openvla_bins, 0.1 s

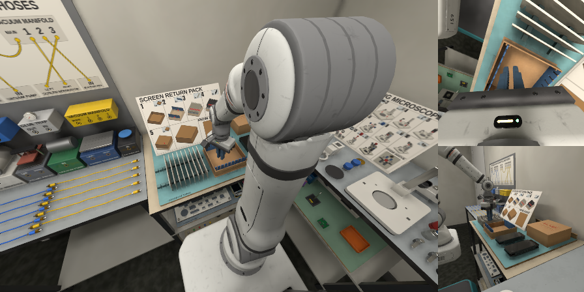R 8 45 665, 1 69 73, -81 -42 41, 9. Base. Head -23 46. Camera 612, 0 -69 -72

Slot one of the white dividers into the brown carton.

123 127 129 128 118 119 22 128 128 128 128 128
